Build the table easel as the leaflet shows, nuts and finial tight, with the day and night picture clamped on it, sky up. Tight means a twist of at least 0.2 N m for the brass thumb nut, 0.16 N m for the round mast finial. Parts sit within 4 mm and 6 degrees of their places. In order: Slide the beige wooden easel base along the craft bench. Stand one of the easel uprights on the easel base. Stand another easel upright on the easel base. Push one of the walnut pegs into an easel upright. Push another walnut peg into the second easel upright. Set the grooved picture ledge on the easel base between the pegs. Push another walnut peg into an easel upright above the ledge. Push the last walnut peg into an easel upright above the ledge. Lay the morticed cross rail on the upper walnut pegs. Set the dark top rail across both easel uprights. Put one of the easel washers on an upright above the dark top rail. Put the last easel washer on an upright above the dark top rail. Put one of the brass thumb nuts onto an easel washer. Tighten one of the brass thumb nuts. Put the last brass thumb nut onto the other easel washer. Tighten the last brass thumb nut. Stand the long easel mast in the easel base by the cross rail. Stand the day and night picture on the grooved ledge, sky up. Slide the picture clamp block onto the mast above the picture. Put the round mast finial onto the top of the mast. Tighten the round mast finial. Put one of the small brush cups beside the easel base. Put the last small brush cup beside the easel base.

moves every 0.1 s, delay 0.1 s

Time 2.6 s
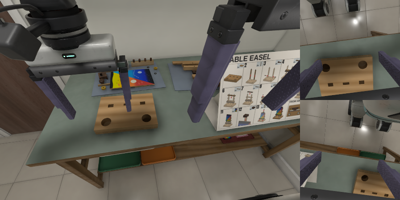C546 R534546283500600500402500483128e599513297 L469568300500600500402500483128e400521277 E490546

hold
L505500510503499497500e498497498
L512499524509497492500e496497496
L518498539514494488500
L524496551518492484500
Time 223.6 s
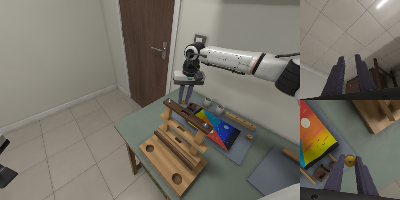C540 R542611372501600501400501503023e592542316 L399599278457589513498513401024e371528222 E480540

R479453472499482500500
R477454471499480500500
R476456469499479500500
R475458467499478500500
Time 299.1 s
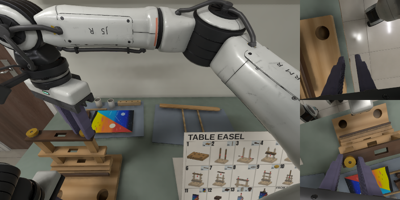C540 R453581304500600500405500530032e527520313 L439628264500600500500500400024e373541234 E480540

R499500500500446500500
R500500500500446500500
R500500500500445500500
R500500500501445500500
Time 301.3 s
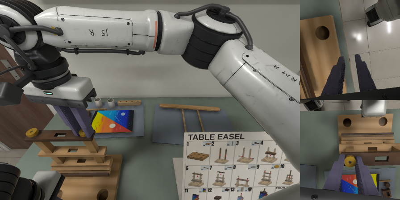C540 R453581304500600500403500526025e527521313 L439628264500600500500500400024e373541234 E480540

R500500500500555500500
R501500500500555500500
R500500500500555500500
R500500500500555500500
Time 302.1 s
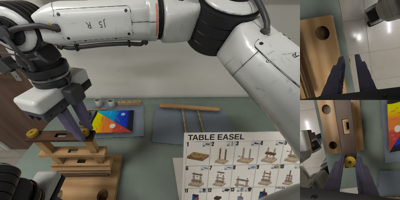C540 R453582304500600500536500593025e528514310 L439628264500600500500500400024e373541234 E480540

R500500500500554500500
R500500500500554500500
R500500499500555500500
R500500499500555500500
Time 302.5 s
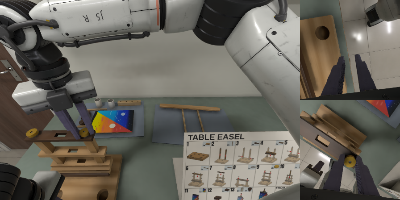C540 R453582304500600500593500536025e528508308 L439628264500600500500500400024e373541234 E480540

R500500499500555500500
R500500500500555500500e498485489
R500500500500555500500
R500500500500555500500
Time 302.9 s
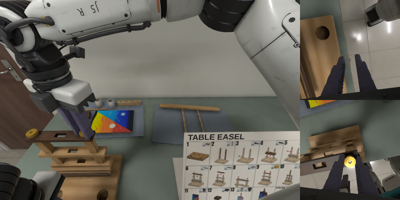C540 R453582304499600500589501455025e527503304 L439628264500600500500500400024e373541234 E480540

R500500500500551500515
R500500500500531499507
R500500500499511499500
hold
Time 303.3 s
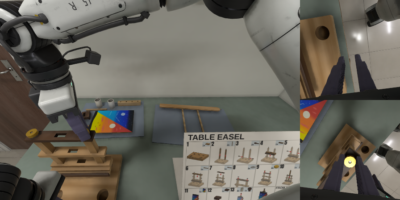C540 R453582304500600500549500413025e526498299 L439628264500600500501500400024e373541234 E480540

hold
hold
hold
hold
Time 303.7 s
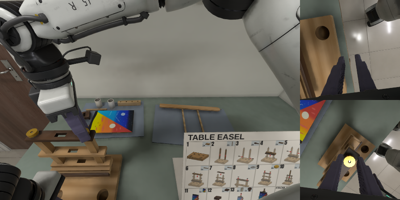C540 R453582304500600500548500412032e526498299 L439628264500600500500500400024e373541234 E480540

R500500500500476500500
R500500500500453501500
R500500501500446501500
R500500501500445500500
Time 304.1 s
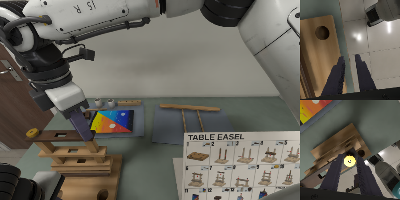C540 R453582304499600500582500442032e527501302 L439628264500600500500500400024e373541234 E480540

R500500500501445500500
R500500500501445500500
R501500500500445500500
R500501500500445500500e500510506
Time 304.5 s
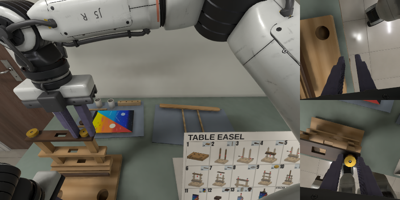C540 R453582304500600500597500523032e528506307 L439628264500600500500500400024e373541234 E480540

R500501500500445500500
R500500499500445500500
R500500500500445500500
R500500501500445500500
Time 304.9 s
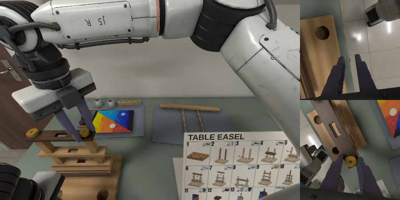C540 R453582304500600500548500588032e528511309 L439628264500600500500500400024e373541234 E480540

R500500501500446500500
R500500500500446500500
R500500500500445500500
R500500500500445500500
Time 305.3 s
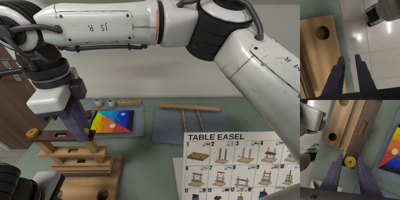C540 R453582304500600500468500595032e527516312 L439628264500600500500500400024e373541234 E480540

R500500500500445500500e499506502
R500500500500445500500
R500500500500445500500
R500501500500445499500
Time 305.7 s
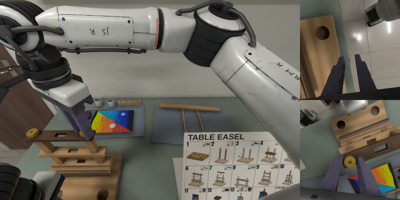C540 R453582304500600500408500539032e527520313 L439628264500600500500500400024e373541234 E480540

R500500500500445500500
R500500499500445500500
R500500500500445500500
R500500500500445500500
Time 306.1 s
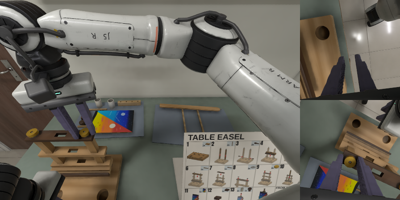C540 R453582304500600500410500457032e527524314 L439628264500600500500500400024e373541234 E480540

R500500501501445500500
R500500500501449500468
R500500500500468500500
hold
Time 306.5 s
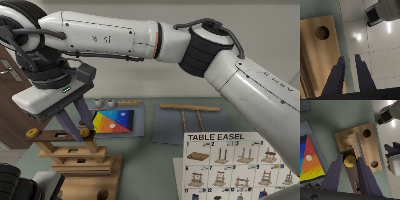C540 R453582304500600501465500406030e526527315 L439628264500600500500500400024e373541234 E480540

hold
hold
hold
R500500500500523500500e500495499
R500500500500546500500
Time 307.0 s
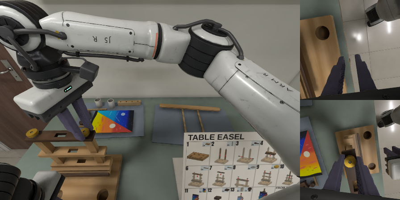C540 R453582304500600500468500405025e526527315 L439628264500600500500500400024e373541234 E480540

R500500500500554500500
R500500499500554500500
R500500499500554500500
R500500500500554500500e501490497
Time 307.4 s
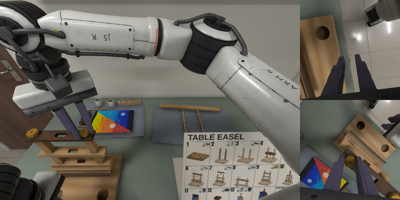C540 R453582304500600501412500453025e527524314 L439628264500600500501500400024e373541234 E480540

R500500500499555500500
R500500500499555500500
R500500500500555500500
R500500500500555500500
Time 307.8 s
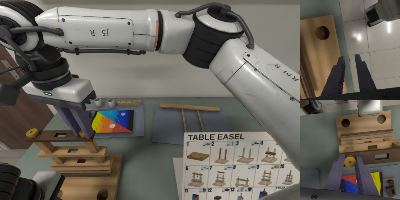C540 R453582304500600500406500533025e527521313 L439628264500600500500500400024e373541234 E480540

R500500499500554500500
R500500499500554500500
R500500499499555500500
R500500500499555500500e501489496
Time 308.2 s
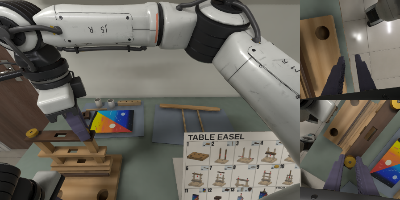C540 R453582304500600500461500592025e527517312 L439628264500600500500500400024e373541234 E480540

R500500500499554500500
R500500500500554500500
R500500500500555500500
R500500500500555500500
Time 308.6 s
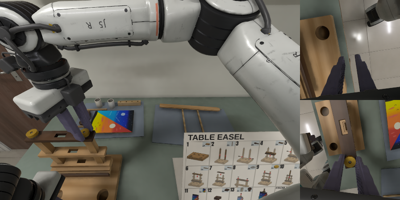C540 R453582304500600500542500591025e528513310 L439628264500600500501500400024e373541234 E480540

R500500500500555500500
R499500500500555500500e499486491
R500500500500555500500
R500500500500555500500
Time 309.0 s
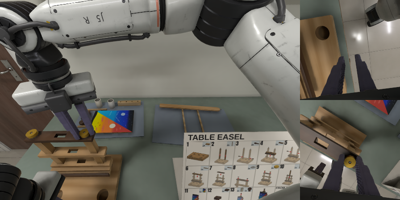C540 R453582304500600500595500530025e528508307 L439628264500600500501500400024e373541234 E480540

R499500500500555500500
R499500500500551500500
R499500501500532500500
R499500501500512500500
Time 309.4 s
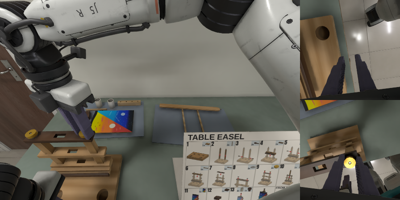C540 R453582304500600500588500452026e527502303 L439628264500600500500500400024e373541234 E480540

hold
hold
R499500500500521501500
R500500500500539501500
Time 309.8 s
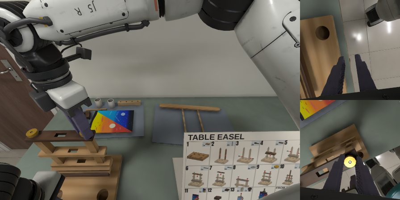C540 R453582304500600500582500443025e527502303 L439628264500600500500500400024e373541234 E480540

R500500500500528500500
R500500500500510499500
hold
hold
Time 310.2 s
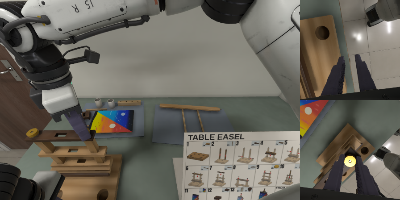C540 R453582304500600500556500417024e526499301 L439628264500600500500500400024e373541234 E480540

R501500500500501500515
R501500500500501500508
hold
hold
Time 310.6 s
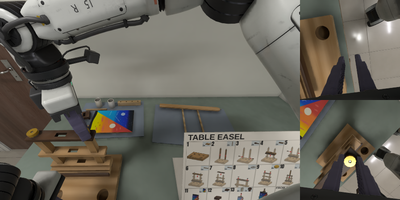C540 R453582304500600500556500417038e526499301 L439628264500600500500500400024e373541234 E480540

hold
hold
hold
hold
R499500500500482500500
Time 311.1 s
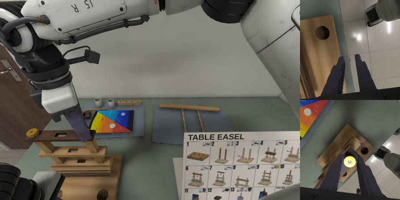C540 R453582304500600500555500417032e526499301 L439628264500600500500500400024e373541234 E480540

R499500500500465500500
R500500500500459501500
R501500500500459500500
R500500500500459500500
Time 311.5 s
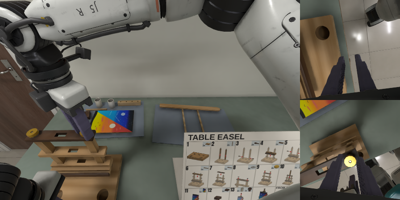C540 R453582304499600500588501453032e527502303 L439628264500600500500500400024e373541234 E480540

R499500500500462500468
R500500500500477500500
R500500500500492500500
hold
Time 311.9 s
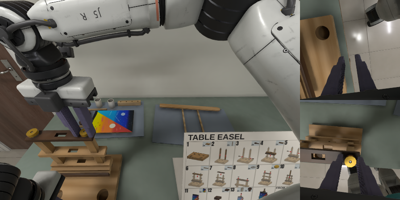C540 R453582304500600500600500496032e527506306 L439628264500600500500500400024e373541234 E480540

hold
hold
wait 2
R499500500500521500500
R499500500500539500500e499488491
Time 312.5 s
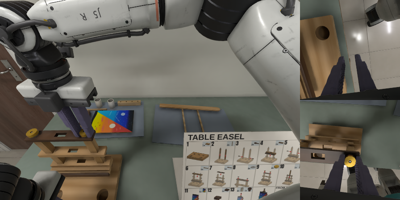C540 R453582304500600500600500496024e527506306 L439628264500600500500500400024e373541234 E480540

R499500500500530501500
hold
hold
R500500500500501500500
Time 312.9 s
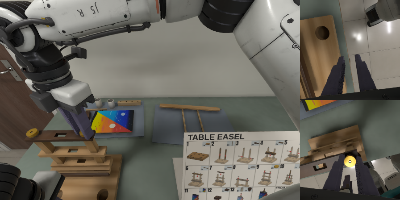C540 R453582304499600500591501459025e527503304 L439628264500600500500500400024e373541234 E480540

hold
R500500500500501500514
R500500500500501500509
hold
R500500500500500500500
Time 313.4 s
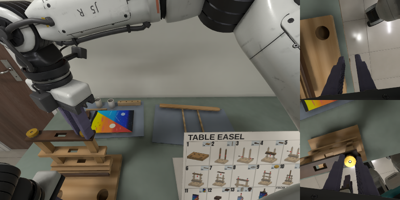C540 R453582304499600500591501459032e527503304 L439628264500600500500500400024e373541234 E480540

hold
hold
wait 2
R500488500 L500485500500500500522
R500475500 L500469500
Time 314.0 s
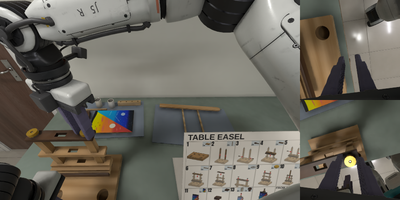C540 R453582304499600500591501459034e527503304 L439628264500600500500500400024e373541234 E480540

R501469500 L500456500
R503469501 L500448500
R515469504502500498500 L500444500e502471491
R531471508505500496500 L500447500e504471492
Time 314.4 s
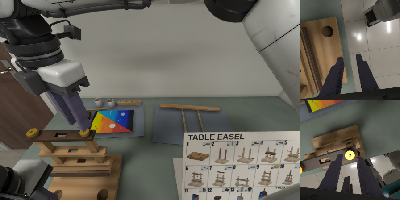C540 R453570304499600500591501459034e529499301 L439610264500600500501500400040e373533230 E480540

R547479512508500494500 L501459499e503480494
R557489516510500493500 L501473499
R560498517510500493500 L500486500
R561504517510500492500
